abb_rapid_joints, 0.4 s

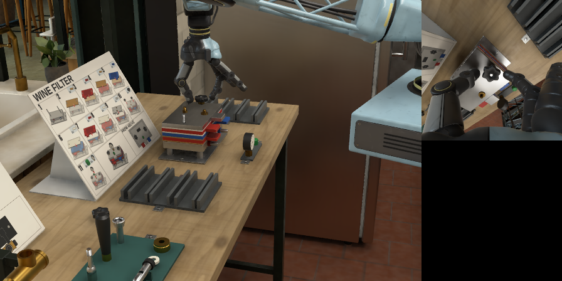R joints -33 73 -73 93 74 72 67, 780 -106 136, 1 0 -100, -52 -85 0, 50, tips 0 -38 176, 30 121 160, 0 35 178, -30 125 157. Torso joints 629. Camera -209 1205 684, 54 -74 -39, -81 -58 -2
MoveAbsJ [-33.3,73.3,-72.5,92.8,73.6,72.2,67.2], vmax, fine, tool0;
g_MoveTo 49.9;
Set_thumb [0.0,-37.9,175.9];
Set_index [30.3,121.5,159.9];
Set_middle [0.0,35.3,177.8];
Set_ring [-30.3,124.7,157.0];
Set_torso [629.0];

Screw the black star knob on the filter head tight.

MoveAbsJ [-32.0,70.6,-69.0,92.5,70.6,69.3,28.0], vmax, fine, tool0;
g_MoveTo 50.2;
Set_thumb [0.0,-37.8,176.0];
Set_index [30.3,125.0,156.5];
Set_middle [0.0,36.1,178.2];
Set_ring [-30.3,124.9,156.8];
Set_torso [630.5];
